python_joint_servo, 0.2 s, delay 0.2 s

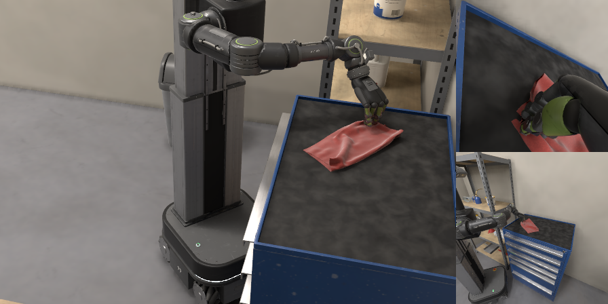R joints 95 1 88 77 -122 -79 77, 533 177 977, 3 0 -100, 100 5 3, 0, tips 16 41 114, 25 56 111, 6 56 115, -11 51 111, -28 78 98. Torso joints 769. Camera 1634 -1031 1976, -68 44 -58, 53 85 2
arm.servo_j([1.664, 0.011, 1.527, 1.335, -2.129, -1.372, 1.344])
arm.gripper.move(0.000)
arm.move_thumb(0.016, 0.041, 0.114)
arm.move_index(0.025, 0.056, 0.111)
arm.move_middle(0.006, 0.056, 0.115)
arm.move_ring(-0.011, 0.051, 0.111)
arm.move_little(-0.028, 0.078, 0.098)
torso.move(0.769)

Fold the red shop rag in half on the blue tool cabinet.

arm.servo_j([1.673, 0.008, 1.533, 1.320, -2.117, -1.374, 1.330])
arm.move_thumb(0.017, 0.057, 0.109)
arm.move_index(0.024, 0.050, 0.109)
arm.move_middle(0.006, 0.051, 0.113)
arm.move_little(-0.028, 0.077, 0.098)
